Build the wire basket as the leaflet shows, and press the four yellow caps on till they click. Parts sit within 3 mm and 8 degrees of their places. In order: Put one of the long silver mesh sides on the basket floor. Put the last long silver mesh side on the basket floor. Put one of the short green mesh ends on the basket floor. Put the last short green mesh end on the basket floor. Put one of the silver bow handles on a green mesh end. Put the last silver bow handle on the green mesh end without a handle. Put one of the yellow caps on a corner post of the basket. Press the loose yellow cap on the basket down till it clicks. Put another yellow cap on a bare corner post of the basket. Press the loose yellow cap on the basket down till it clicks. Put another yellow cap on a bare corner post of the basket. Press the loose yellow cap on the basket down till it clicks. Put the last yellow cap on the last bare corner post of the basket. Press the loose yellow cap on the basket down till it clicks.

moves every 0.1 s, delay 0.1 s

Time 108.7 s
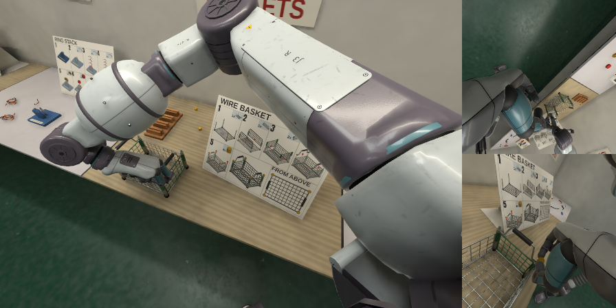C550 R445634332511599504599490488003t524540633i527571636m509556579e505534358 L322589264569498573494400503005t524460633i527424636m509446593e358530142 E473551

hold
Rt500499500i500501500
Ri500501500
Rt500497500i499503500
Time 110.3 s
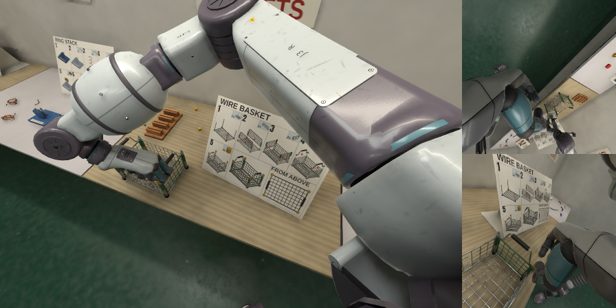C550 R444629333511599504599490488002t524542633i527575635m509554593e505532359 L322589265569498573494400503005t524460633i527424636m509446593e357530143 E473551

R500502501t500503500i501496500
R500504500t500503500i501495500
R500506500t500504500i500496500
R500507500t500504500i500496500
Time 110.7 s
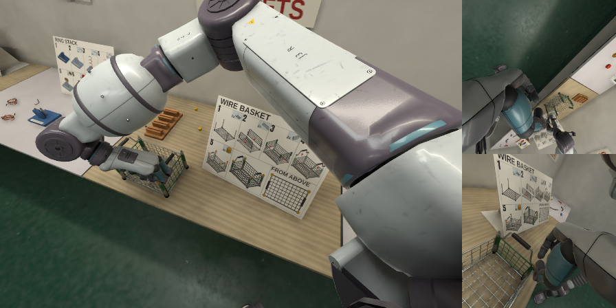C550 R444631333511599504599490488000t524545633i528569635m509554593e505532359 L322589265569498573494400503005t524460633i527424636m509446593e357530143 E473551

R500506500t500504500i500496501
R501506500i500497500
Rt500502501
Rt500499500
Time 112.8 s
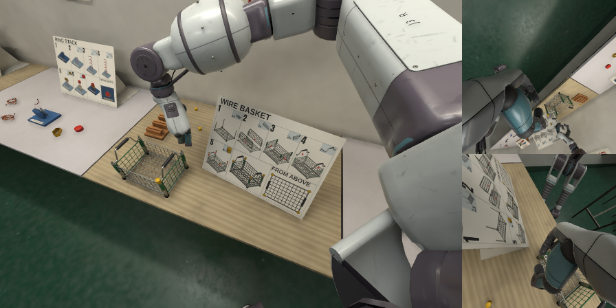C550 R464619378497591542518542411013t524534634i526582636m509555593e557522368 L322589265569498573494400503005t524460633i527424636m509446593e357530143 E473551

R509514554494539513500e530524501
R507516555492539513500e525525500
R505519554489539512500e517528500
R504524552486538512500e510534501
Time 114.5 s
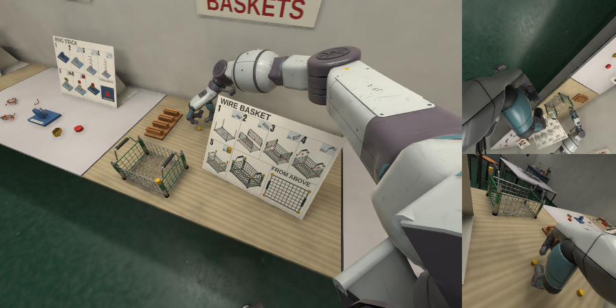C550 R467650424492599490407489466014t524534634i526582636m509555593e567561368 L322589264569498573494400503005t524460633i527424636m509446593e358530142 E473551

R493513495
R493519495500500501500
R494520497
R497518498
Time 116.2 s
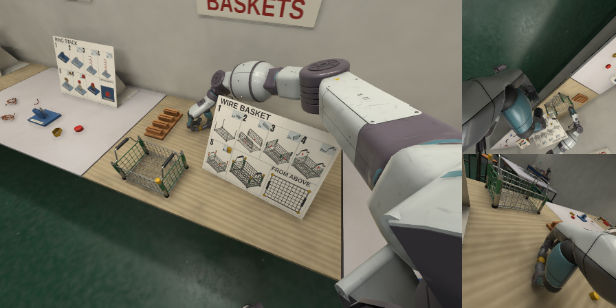C550 R464660422491599491407488466004t524539633i527573636m509555593e564568367 L322589265569498573494400503005t524460633i527424636m509446593e358530143 E473551

R500501500t500501499i500498498m500500499
Rt501503498i501497497m500499496
Ri501497499
Rt500504499i500496499m500500496
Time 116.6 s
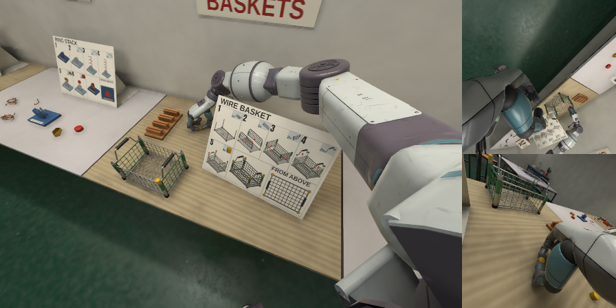C550 R465660422491599491407488466003t524539632i527572634m509554590e564568367 L322589264569498573494400503005t524460633i527424636m509446593e358530142 E473551

Ri500496499m500500496
Rt500504499m500500496
Rm500500496
R500499500m500500496
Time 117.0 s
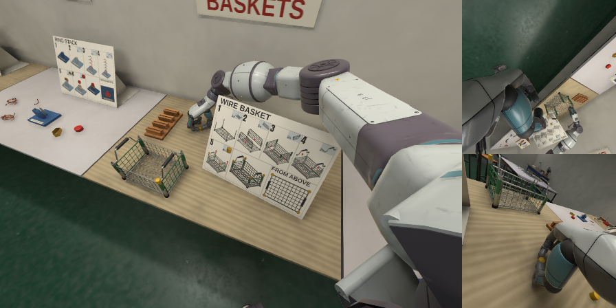C550 R464660422491599491407488466002t524540633i527571635m509554585e564568367 L322589264569498573494400503005t524460633i527424636m509446593e358530143 E473551

R500493500
R499484501m500500496
R496472501500502500500
R491464501500503500500e505478504
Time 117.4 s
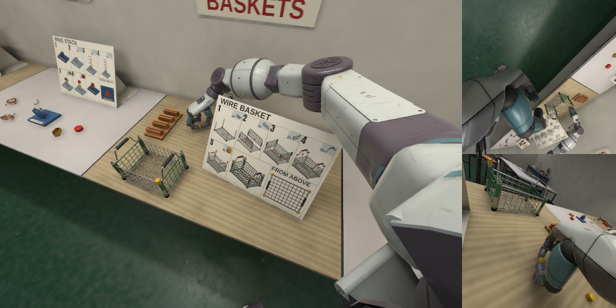C550 R464655422491599491407488466002t524540633i527571635m509554581e565566367 L322589264569498573494400503005t524460633i527424636m509446593e358530142 E473551

R483459501500504500500m500502499e500475504
R474458500499506500500e494476504
R466463497499507500500e490478503
R461468494500508500500e487479503
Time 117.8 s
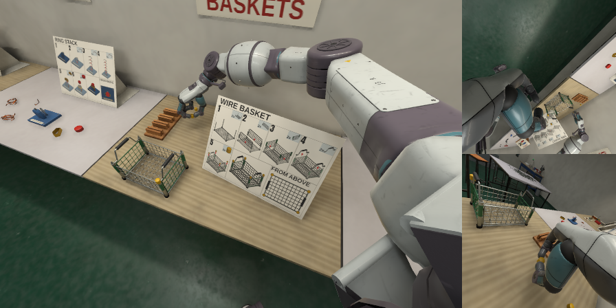C550 R456639423490599491404488473003t524540633i527571635m509556579e565557369 L322589265569498573494400503005t524460633i527424636m509446593e357530143 E473551

R458473489500508500500e486481502
R457478484500509500500e485482502
R455486479500509500500e482484502
R456489476501509501500e483483501
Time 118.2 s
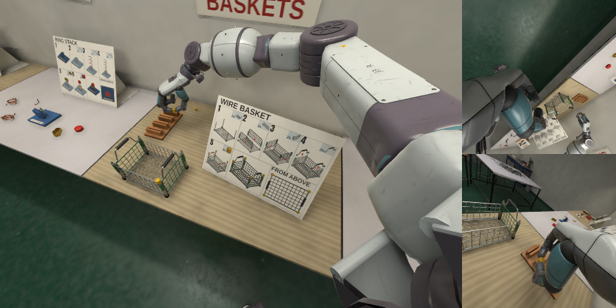C550 R438628418490599492402489486003t524540633i527571635m509556579e559549370 L322589265569498573494400503005t524460633i527424636m509446593e357530143 E473551

R457494470501508501500e483482500
R461497467501508501500e483480500
R465502462500507500500e483479499
R469503460500507501500e482476499
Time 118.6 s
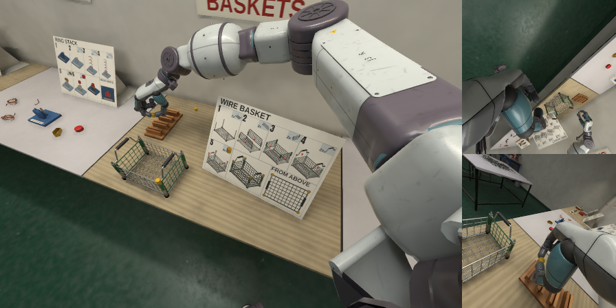C550 R420626405489599493401489497003t524540633i527571635m509556579e551541370 L322589265569498573494400503005t524460633i527424636m509446593e357530143 E473551

R476504460500505501500
R485506462501503500500
R493507471
R498508481
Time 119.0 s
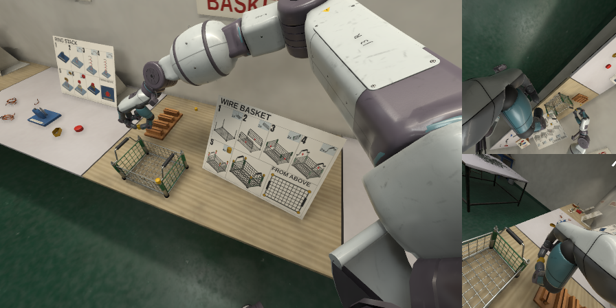C550 R412628389488599495401488504003t524540633i527571635m509556579e544530369 L322589264569498573494400503005t524460633i527424636m509446593e358530143 E473551

R500507492
R500503498
hold
hold
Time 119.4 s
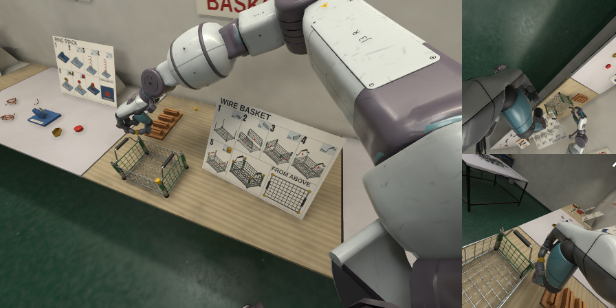C550 R411630385488599495401488504003t524540633i527571635m509556579e542528368 L322589264569498573494400503005t524460633i527424636m509446593e358530142 E473551

R498504499t501505498
R496508498i501495498
R497511498t501506498
R499510499t501504499i501496499
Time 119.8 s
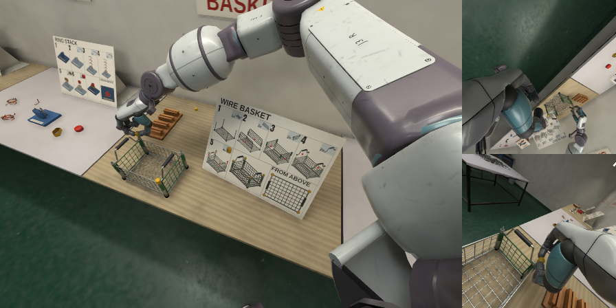C550 R410632385488599495401488504003t524540632i527571635m509556579e541530369 L322589264569498573494400503005t524460633i527424636m509446593e357530143 E473551

R500506500t500501500i500499500
R500503500t500499500i500501500
hold
Rt500499499i500501499
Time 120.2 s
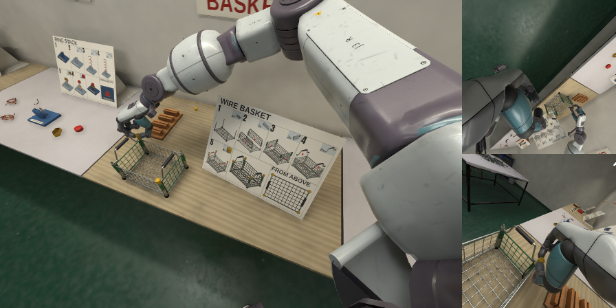C550 R410634385488599495401488504005t524539633i527572636m509556579e541531369 L322589264569498573494400503005t524460633i527424636m509446593e357530142 E473551

Rt500499500i500501500
Rt500497500i499503500
Rt500497500
Rt500498500i499503500m500499502
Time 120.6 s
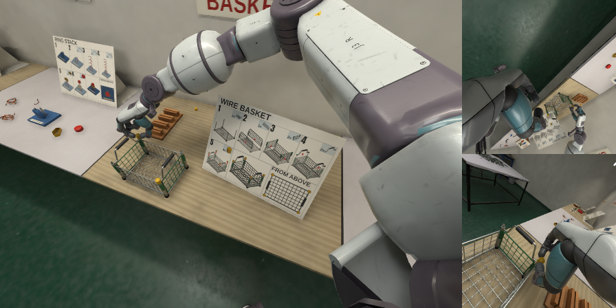C550 R410635385488599495401488504008t524537633i527575635m509556579e541532369 L322589264569498573494400503005t524460633i527424636m509446593e358530142 E473551

Rt500500501i500503500m500499507
R500499500t500502501m500500507
R500494500m500500507
R500489500m500500506e500489499
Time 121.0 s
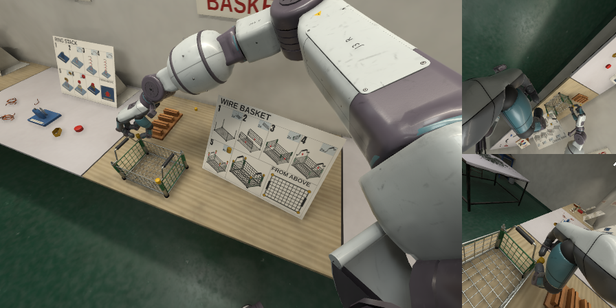C550 R410634385488599495401488504009t524537633i526578635m509555586e541531369 L322589264569498573494400503005t524460633i527424636m509446593e358530142 E473551

R500487500m500499506
R500488499t500502500i500498500
R501493499t500505500i500495500
Ri500495500
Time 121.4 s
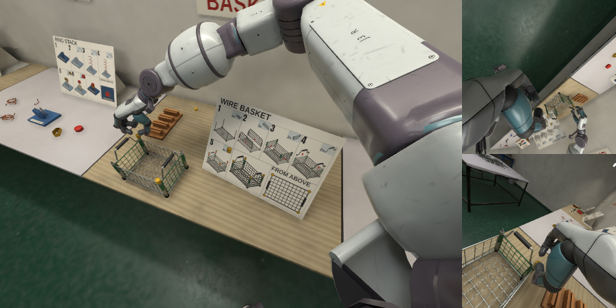C550 R410629384488599495401488504006t524539633i526577636m509554592e541528368 L322589264569498573494400503005t524460633i527424636m509446593e358530143 E473551

R500500501t500504500i500495500
R499501501t500503500i501495500
R500503500t500503500i501495500
R500504500t500504500i501495500
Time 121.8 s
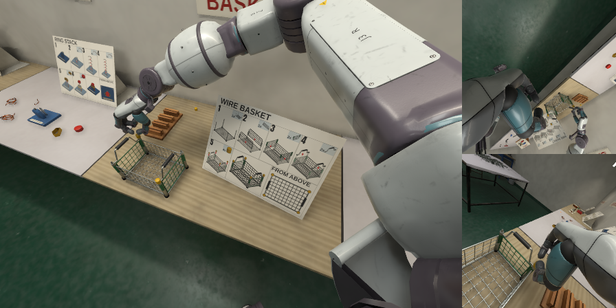C550 R410629385488599495401488504000t524544634i527570636m509554592e541527368 L322589264569498573494400503005t524460633i527424636m509446593e358530142 E473551

R500506500t500504500i500496500
R500506500t500504500i500497500
R500506500t500505500
R500506500t500500499i500498499
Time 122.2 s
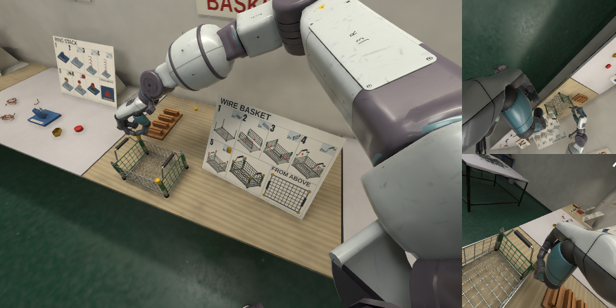C550 R410631385488599495401488504000t524548633i528566636m509554592e541529369 L322589264569498573494400503005t524460633i527424636m509446593e357530143 E473551

Rt501502498i501496498m500500498
R500506500t501504498i501494497m500499496
hold
Rm500500496
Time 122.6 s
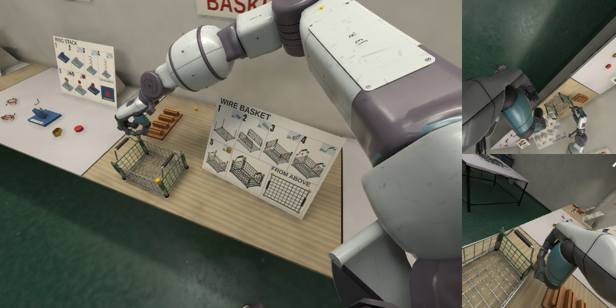C550 R410631385488599495401488504000t524549632i528565635m509554590e541529369 L322589264569498573494400503005t524460633i527424636m509446593e357530143 E473551

Rm500500496
R500507500m500500496
R500508500m500500496
Rm500500496
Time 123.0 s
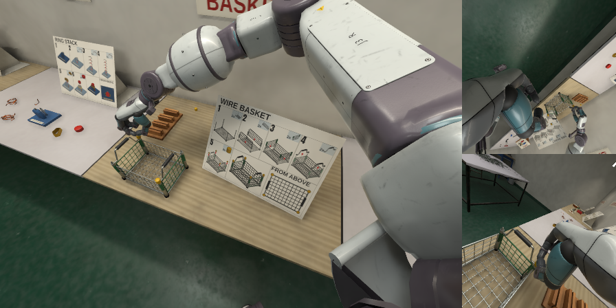C550 R410632385488599495401488504000t524549632i528565635m509554585e541529369 L322589265569498573494400503005t524460633i527424636m509446593e357530143 E473551

Rm500500496
hold
Rm500501498
R500505500t501506498i501493497m500502499
R500496500t502512494i502488493m500501501
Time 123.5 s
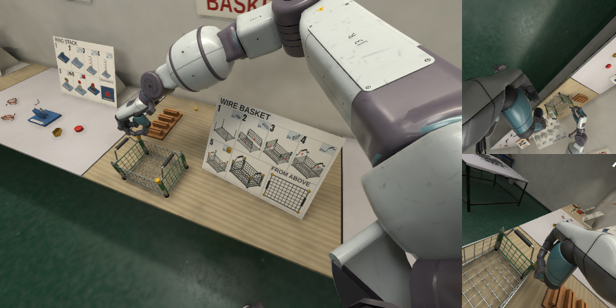C550 R410632385488599495401488504000t524549632i528565635m509555580e541530369 L322589265569498573494400503005t524460633i527424636m509446593e357530143 E473551

R501484500500500501500t503518490i504482489m500500501
R504476505500501501500t503518490m500500499e510485499
R511477513i502484489m500500499e512488499
R519486524500504500500t503510494i502492493m500500502
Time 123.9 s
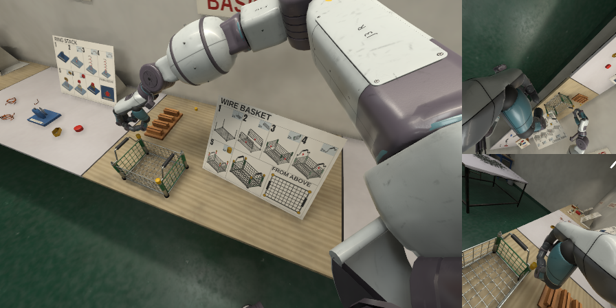C550 R412625386487599495401487505000t523550632i528563634m509555580e544526368 L322589264569498573494400503005t524460633i527424636m509446593e358530142 E473551

R526497535499507500500t501495501i499507499m500499508
R530507543499509500500t501485502i498518501m499499511
R530510545500509500500t500484503i497517501m499499509e519508502
R529511544500509500500m500500506e515506501
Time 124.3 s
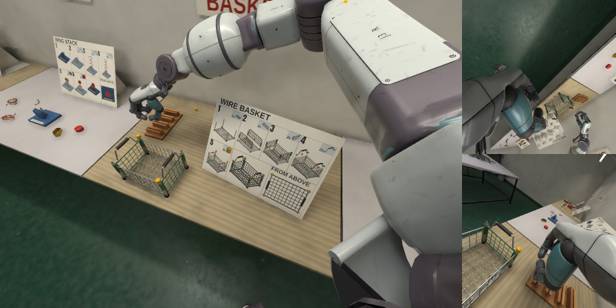C550 R422625401487599496402487515003t524542633i527575635m508554589e552527369 L322589265569498573494400503005t524460633i527424636m509446593e357530143 E473551

R529513543500510500500t500496500
R529516542500510500500
R528517543501510500500
R528518544501510500500e507513501
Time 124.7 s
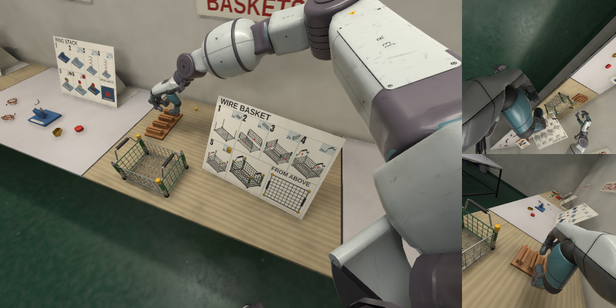C550 R434630420486599497405488528013t524535633i526582635m509554593e558532370 L322589265569498573494400503005t524460633i527424636m509446593e358530143 E473551

R527518543500510500500e504513501
R527519543500511500500
R527519543501511499500
R526518543501511499500
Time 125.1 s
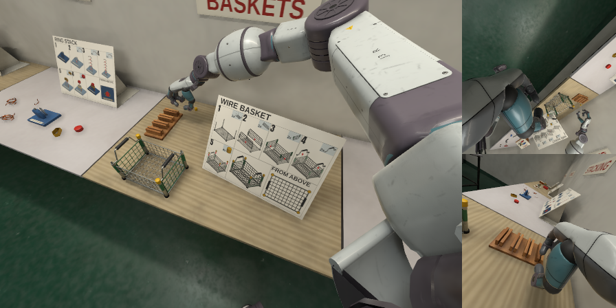C550 R446638438486599499410488543013t524535633i526582635m509554593e561538370 L322589264569498573494400503005t524460633i527424636m509446593e358530142 E473551

R525518543501512500500e494515500
R523519540501513500500
R519517536501513500500
R512515525501510500500
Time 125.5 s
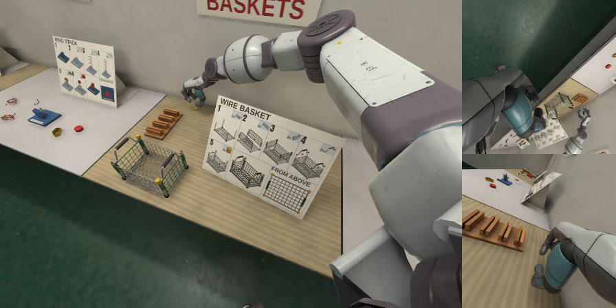C550 R456645456486599501419488557013t524535633i526582635m509554593e559546370 L322589265569498573494400503005t524460633i527424636m509446593e357530142 E473551

R506512515501506500500
R501506507
R500503502
hold
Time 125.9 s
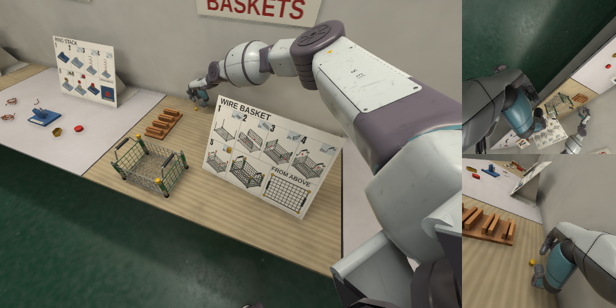C550 R459650462486599502424488563013t524535633i526582635m509554593e556550370 L322589265569498573494400503005t524460633i527424636m509446593e358530143 E473551

hold
R495507500500501500500
R491514501500501499500
R490520500
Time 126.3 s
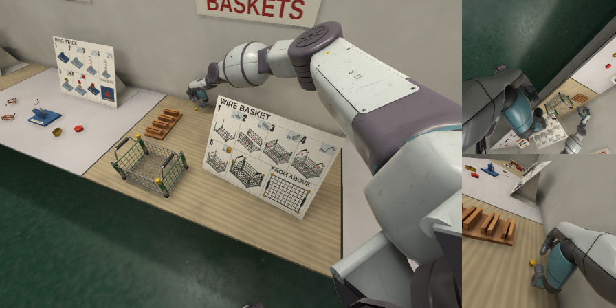C550 R458651462487599503424488564013t524535633i526582635m509554593e555551370 L322589265569498573494400503005t524460633i527424636m509446593e357530143 E473551

R492520501
R496519500e490513498
R499515500
R501507501
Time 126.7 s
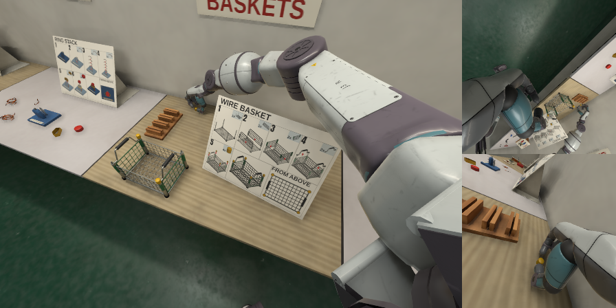C550 R455659462487599503424489564013t524535633i526582635m509554593e550557369 L322589264569498573494400503005t524460633i527424636m509446593e358530142 E473551

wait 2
Rt500499500
Rt500501500i500499500
Rt500504501i501496501
Rt500504501
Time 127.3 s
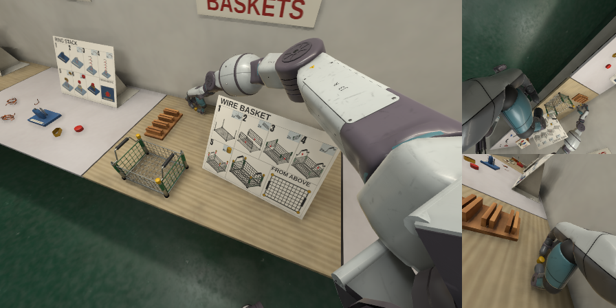C550 R455660462487599503424488564012t524535632i526582635m509554593e549559369 L322589265569498573494400503005t524460633i527424636m509446593e358530143 E473551

Ri500495500
Rt500502500i500495499
Ri500495500
Rt500502500i501495500
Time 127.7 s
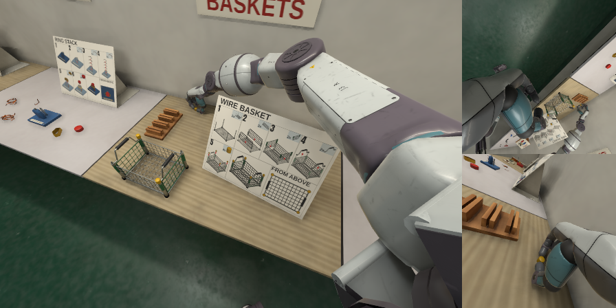C550 R455660462487599503424488564005t524539633i526576635m509554593e549559369 L322589265569498573494400503005t524460633i527424636m509446593e357530143 E473551

R500500500t500503500i500498500
Rt500499500i500499499m500500499
R500501500t500502499i500498498m500500496
Ri501497498
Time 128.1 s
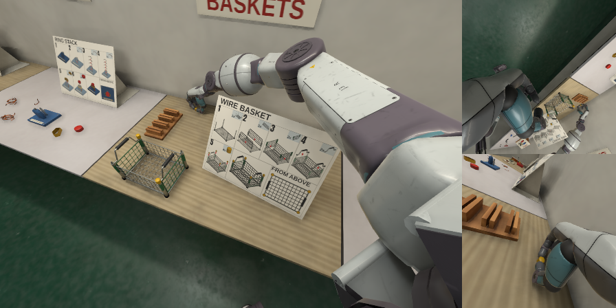C550 R455660462487599503424488564003t524540633i527573636m509554593e549558369 L322589264569498573494400503005t524460633i527424636m509446593e358530143 E473551

Rt501504499i501496499m500500496
Rm500500496
Rm500500496
Ri500496499m500500496
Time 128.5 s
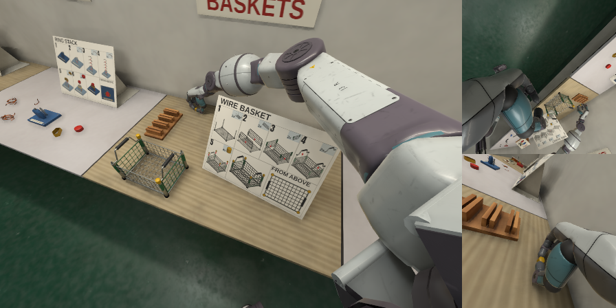C550 R455660462487599503424488564002t524541633i527572635m509554588e549559369 L322589264569498573494400503005t524460633i527424636m509446593e358530143 E473551

Rt500504499m500500496
Rm500500496
R500500500
R500493500t501504499i501496498m500501497
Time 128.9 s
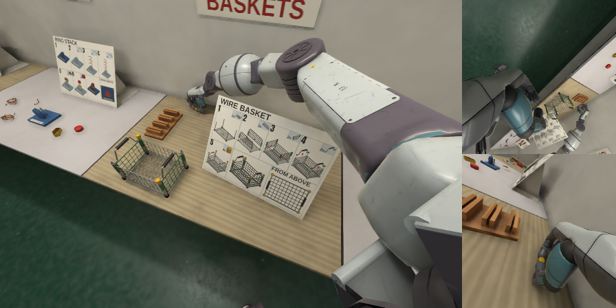C550 R455660462487599503424488564002t524541633i527572636m509554582e549559369 L322589264569498573494400503005t524460633i527424636m509446593e358530143 E473551

R499484499
R496471496
R493465489
R490461478e512456502
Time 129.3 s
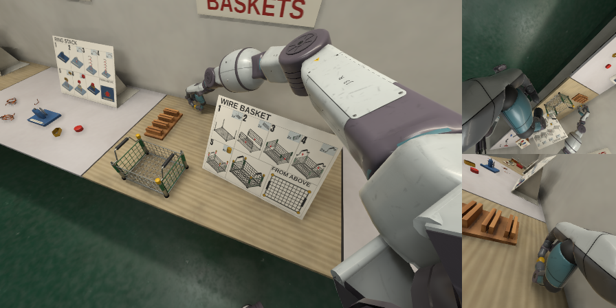C550 R455654461487599503424488564002t524541633i527572635m509555579e551552369 L322589264569498573494400503005t524460633i527424636m509446593e358530142 E473551

R489462468e515454500
R490466460500498499500e518457499
R491470456500496500500e521466498
R493476452499493500500e527482498
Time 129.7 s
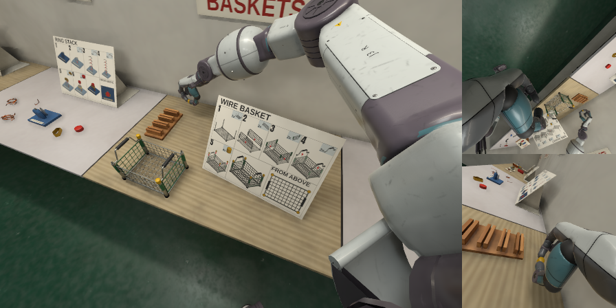C550 R451638449487599504424488563002t524541633i527572635m509555579e557533370 L322589265569498573494400503005t524460633i527424636m509446593e358530143 E473551

R494475452499492500500e534494497
R496479450499491499500e535503497
R498482448499490500500e535508497
R500484447499489500500e531503496
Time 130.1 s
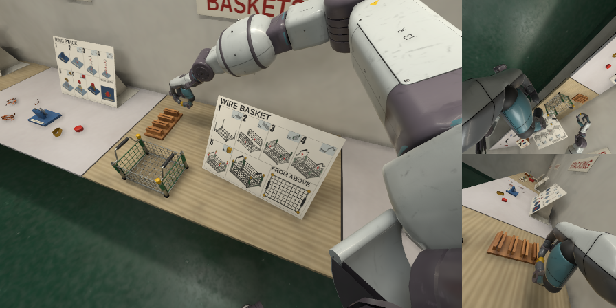C550 R448628429487599503417488555002t524541633i527572635m509555579e569527368 L322589265569498573494400503005t524460633i527424636m509446593e357530143 E473551

R501487447499489500500e524498496
R501488447499489500500e520493495
R503492446498490499500e519493495
R506494446499490499500e518494495
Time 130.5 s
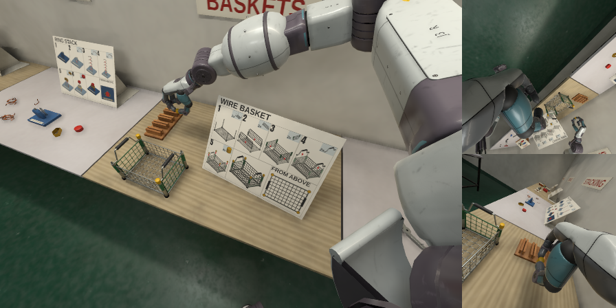C550 R448622406487599501410487541002t524541633i527572635m509555579e580526367 L322589265569498573494400503005t524460633i527424636m509446593e357530143 E473551

R508498446499491500500e518497495
R510501447499494500500
R511506448
R513514453
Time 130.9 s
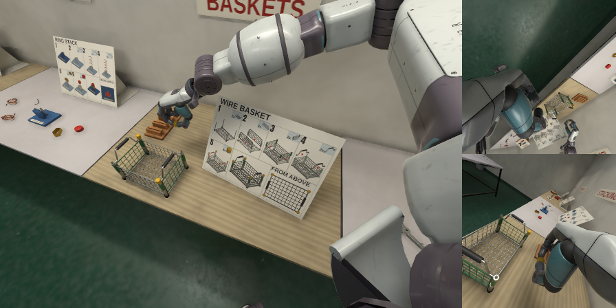C550 R451620384487599500406488531002t524541633i527572635m509555579e588525365 L322589265569498573494400503005t524460633i527424636m509446593e357530143 E473551

R513519462499499500500
R509521476e509517499
R505519488e503512500
R502512496e500506500
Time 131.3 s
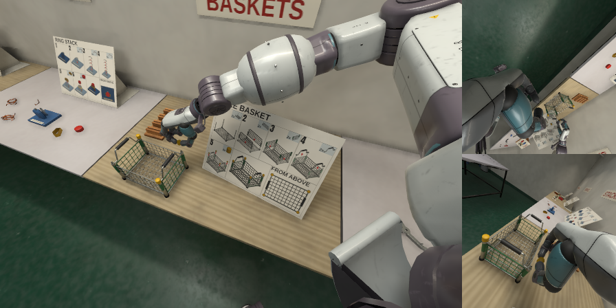C550 R456627367487599499405488530002t524541633i527572635m509555579e594533363 L322589265569498573494400503005t524460633i527424636m509446593e357530143 E473551

hold
hold
hold
R499504498499500499500t501505498m500501499
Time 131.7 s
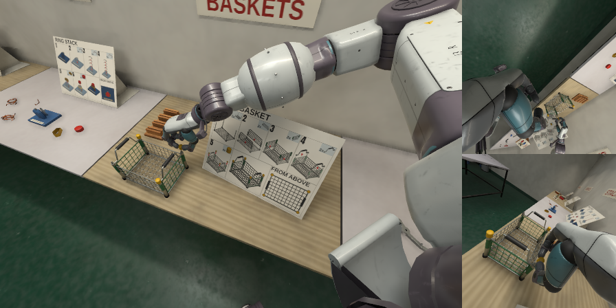C550 R457630366487599498405488530002t524541633i527572635m509555579e594535363 L322589265569498573494400503005t524460633i527424636m509446593e357530143 E473551

R498509497498500499500i501495498
R498512498t502506498
R500510500t501505498i500496498
R500506500t500502499i500499499
